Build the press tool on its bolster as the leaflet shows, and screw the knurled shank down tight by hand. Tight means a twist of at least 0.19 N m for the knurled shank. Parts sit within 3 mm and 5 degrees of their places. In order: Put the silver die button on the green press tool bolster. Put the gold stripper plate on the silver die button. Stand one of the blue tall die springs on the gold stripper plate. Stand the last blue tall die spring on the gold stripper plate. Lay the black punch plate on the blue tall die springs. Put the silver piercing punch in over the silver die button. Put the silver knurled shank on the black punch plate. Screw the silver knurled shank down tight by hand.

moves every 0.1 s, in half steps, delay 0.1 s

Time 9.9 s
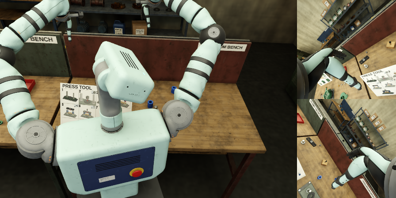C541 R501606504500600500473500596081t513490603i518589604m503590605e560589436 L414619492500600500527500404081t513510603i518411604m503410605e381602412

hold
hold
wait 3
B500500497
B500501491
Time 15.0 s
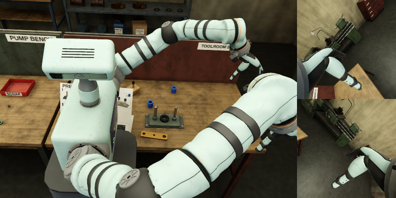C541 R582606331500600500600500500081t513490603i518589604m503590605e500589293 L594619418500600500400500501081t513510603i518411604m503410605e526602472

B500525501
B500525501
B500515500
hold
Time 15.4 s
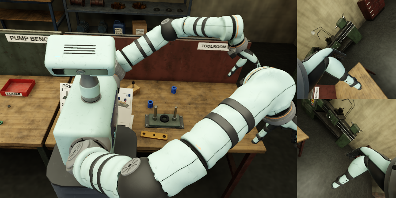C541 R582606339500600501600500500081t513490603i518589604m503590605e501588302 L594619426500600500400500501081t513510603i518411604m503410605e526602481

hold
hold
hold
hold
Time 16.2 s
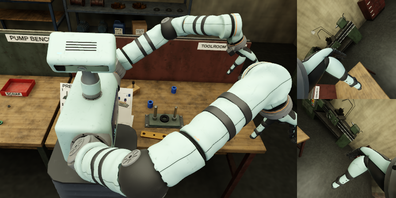C541 R582606341500600500600500500081t513490603i518589604m503590605e500588303 L594619428500600500400500501081t513510603i518411604m503410605e526602482

R497498490 L497496490
E507501
E523503
E546506
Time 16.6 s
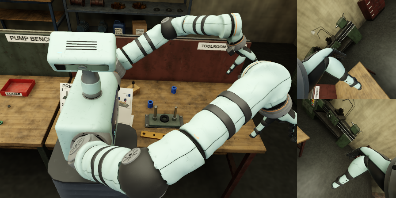C541 R582606340500600501600500499081t513490603i518589604m503590605e500588303 L594619427500600500400500501081t513510603i518411604m503410605e526602482

E571509
E595513
E617516
R496498499 E636519
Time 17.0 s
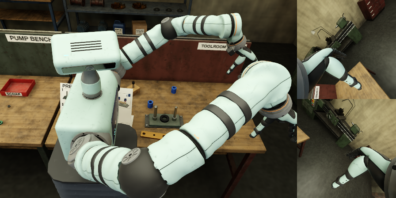C541 R582606341500600500600500500081t513490603i518589604m503590605e500588303 L594619428500600500400500501081t513510603i518411604m503410605e526602482

E651521
E663522
E671523
E676524
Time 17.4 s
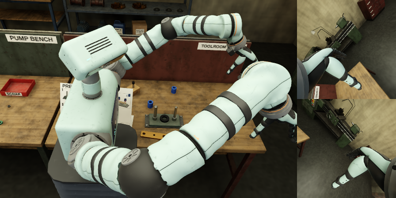C541 R582606341500600501600500500081t513490603i518589604m503590605e500588303 L594619428500600500400500501081t513510603i518411604m503410605e526602482

E676524
E671524
E662522
E649521
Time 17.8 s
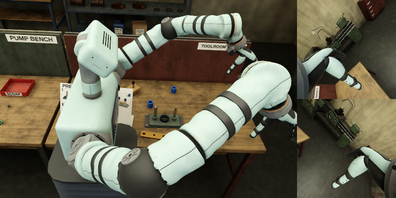C541 R582606341500600500600500500081t513490603i518589604m503590605e500588303 L594619428500600500400500501081t513510603i518411604m503410605e526602482

E632518
E612516
E589512
E565509
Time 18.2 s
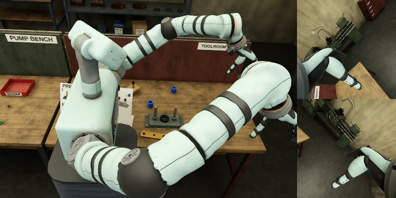C541 R582606341500600500600500500081t513490603i518589604m503590605e500588303 L594619428500600500400500501081t513510603i518411604m503410605e526602482

E539505
hold
hold
hold
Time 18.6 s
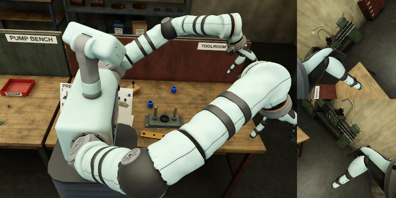C541 R582606341500600500600500500081t513490603i518589604m503590605e500588303 L594619428500600500400500501081t513510603i518411604m503410605e526602482

hold
hold
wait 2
R498506501e509514500 L498506501e504512498
R498522501e511532499 L498522501e506528499
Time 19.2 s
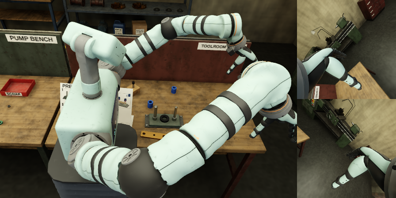C541 R582606341500600500600500500081t513490603i518589604m503590605e500588303 L594619428500600500400500501081t513510603i518411604m503410605e526602482

R500536500e511546499 L498536501e507542501
R500536500e511548499 L498536501e507544501
R496524502e508536498 L498524501e504532500
Re504516500 L494506501e502514499
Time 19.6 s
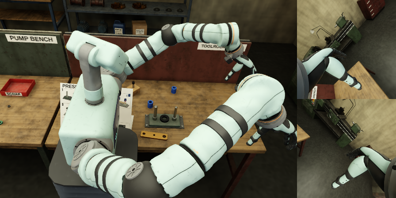C541 R582615341500600500600500499081t513490603i518589604m503590605e502597301 L594628428500600500400500501081t513510603i518411604m503410605e527610482

hold
hold
R494498501
hold
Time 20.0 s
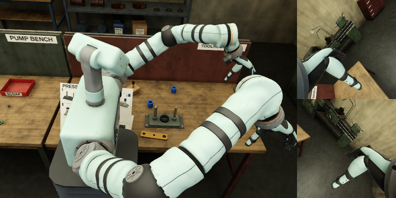C541 R581615341500600500600500500081t513490603i518589604m503590605e502599301 L593628428500600500400500501081t513510603i518411604m503410605e527612483

hold
L502498504
L505498509503502496500
L511496517508504489500
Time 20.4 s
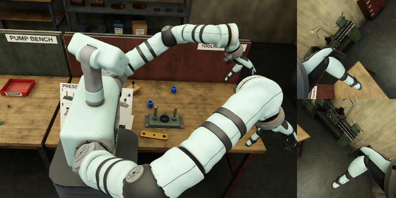C541 R582615341500600500600500500081t513490603i518589604m503590605e502599301 L594628428500600500400500501081t513510603i518411604m503410605e527612483

L519496526512506484500e497502511
L525494534516508480500e494500514
L533490544523510476500e494506519
L539490552529514473500e493508522
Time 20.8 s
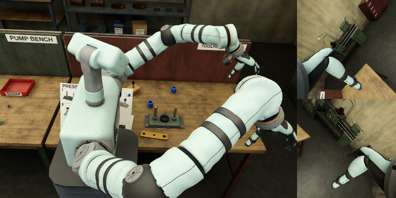C541 R581615341500600500600500500081t513490603i518589604m503590605e502599301 L600627435514598511401513507081t513510603i518411604m503410605e526612485

L544486560535516468500e492510527
L544482565544518463500e490514533
L542476570554522462500e488514536
L539470572565524460500e487510534
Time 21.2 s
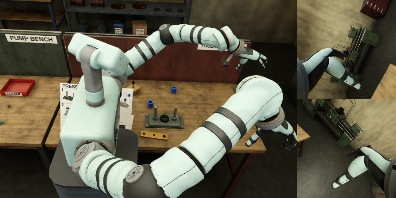C541 R582615341500600501600500500081t513490603i518589604m503590605e502599301 L612624449541584535409533527081t513510603i518411604m503410605e525614491

L534464568577526461500e481512537
L527462563587528463500e481516540
L519464556597528461500e477516542
L509468543607528463500
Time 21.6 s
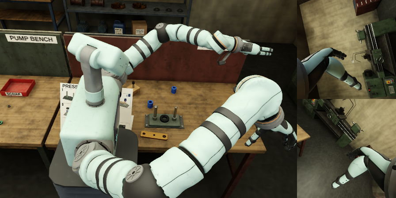C541 R582615341500600500600500500081t513490603i518589604m503590605e502599301 L621615464571536561430529565081t513510603i518411604m503410605e521617500

L498478526616528467500
L489482508619530468500
L480484493616534467500
L472498481616534467500
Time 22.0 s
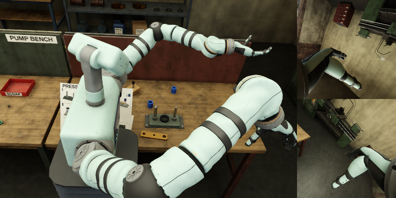C541 R582615341500600500600500500081t513490603i518589604m503590605e502599301 L621608467584464541450477583081t513510603i518411604m503410605e514620510

L463522477618534471500
L457550480624534477500
L454580491626532480500
L451604506626532485500
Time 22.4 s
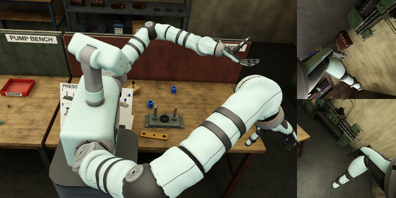C541 R582615341500600500600500500081t513490603i518589604m503590605e502599301 L613615461573439469456423547081t513510603i518411604m503410605e506623518

L448620526623532493500e464516526
L445630550623530500500e463514524
L441634572617528507500e464512522
L438628592611528513500e465512519
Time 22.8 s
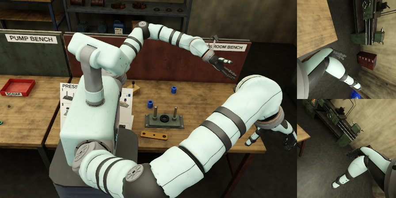C541 R582615341500600500600500500081t513490603i518589604m503590605e502599301 L601646468556492417453415476081t513510603i518411604m503410605e497626525

L436618609605526518500e469510514
L435602619596520523500e468506513
L433580625588516528500e469502510
L432562623580514530500e472504508
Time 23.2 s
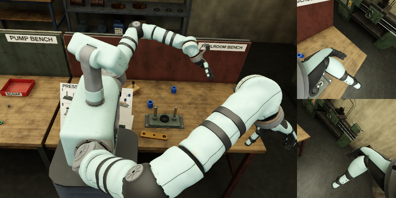C541 R582615341500600500600500500081t513490603i518589604m503590605e502599301 L587674494537561430453448429081t513510603i518411604m503410605e489628529

L433546616571510530500e477508508
L432532607564506529500
L438518595554502528500
L445510579545500524500
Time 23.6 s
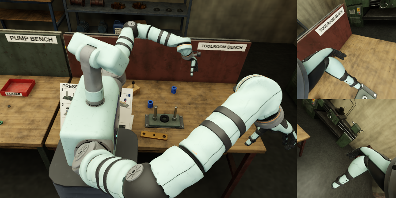C541 R582615341500600500600500500081t513490603i518589604m503590605e502599301 L572685522517594470454480413081t513510603i518411604m503410605e482629531

L451502565536500521500
L459498551528498519500
L471496538521498514500
L481496524515498508500
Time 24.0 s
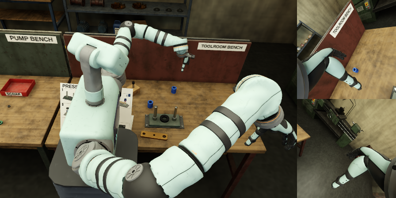C541 R582615341500600500600500500081t513490603i518589604m503590605e502599301 L562686537503600495457496410081t513510603i518411604m503410605e477629532

L490496510
L494496501503500501500
hold
hold
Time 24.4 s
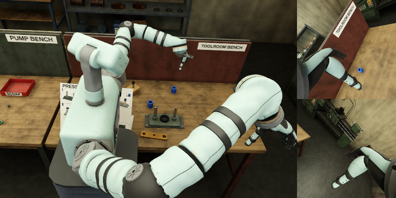C541 R582615341500600500600500500081t513490603i518589604m503590605e502599301 L560686540500600500457500410081t513510603i518411604m503410605e476630532

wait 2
L498494496
L498492496
L496494497
L496496497
hold
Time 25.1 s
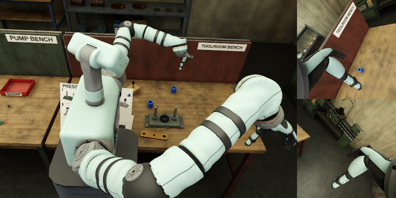C541 R582615341500600500600500500081t513490603i518589604m503590605e502599301 L560686540500600500457500410081t513510603i518411604m503410605e476630532

hold
L487502505500498500500t500495501i500505501m500506500
L475510513500496500500t500489501i500511501m500511500
L462518523500492500500t500489501i500512501m500512500
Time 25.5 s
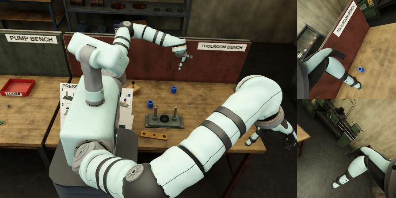C541 R582615341500600500600500500081t513490603i518589604m503590605e502599301 L558687541500600500458500409081t513507604i518415605m503414605e475630532

L451526531500490500500t500488500i500511500m500512500
L439534535500488500500t500491500i500506500
L430540540500484500500t500491500i500505500m500503500
L425540542500482500500t500498500i500501500m500502500
